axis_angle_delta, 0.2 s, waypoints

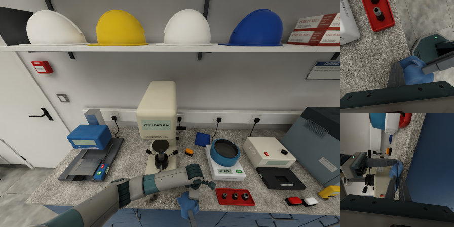R 340 -99 878, 95 20 -24, -24 -5 -97, 12. L 428 -133 882, 3 -13 -99, -98 17 -6, 0. Camera 140 2 1659, 83 2 -56, 3 -100 0

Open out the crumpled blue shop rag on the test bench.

right position: -0.1 0.0 0.0; rotation: -0.50 0.48 -0.72 0.2; gripper: 0.9
left position: 0.4 0.3 -0.2; rotation: 0.55 -0.83 -0.01 0.4; gripper: 0.1
